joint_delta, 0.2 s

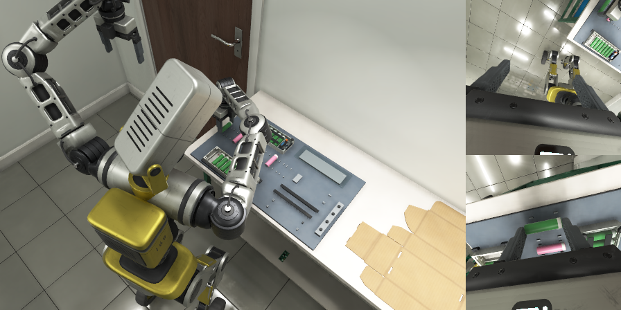R joints 93 -7 -112 46 -72 77 -25, 541 32 50, 0 0 -100, 96 -27 0, 64. L joints 163 44 -126 85 -44 115 -145, 344 283 448, 0 0 -100, 0 -100 0, 110. Torso joints 376. Base. Camera -282 -384 1076, 54 25 -80, 44 -90 2

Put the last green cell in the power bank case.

R553553494645511486578490 L500502499504499498501500 T502 B500500500
